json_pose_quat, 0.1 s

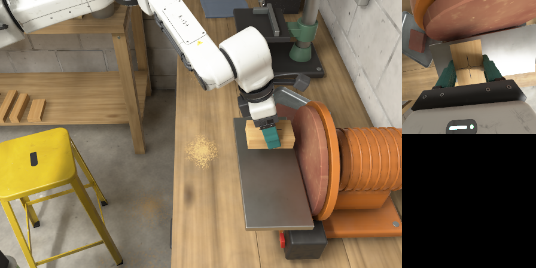R 187 -661 229, 0 -33 -94, -100 0 0, 60. Camera -388 -489 841, 68 -2 -73, -2 -100 0
{"arm": {"position": [0.187, -0.661, 0.229], "rotation": [0.121, 0.697, -0.697, 0.120], "gripper": 0.060}}

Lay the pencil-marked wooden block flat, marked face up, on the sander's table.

{"arm": {"position": [0.153, -0.669, 0.219], "rotation": [0.123, 0.697, -0.696, 0.121], "gripper": 0.050}}
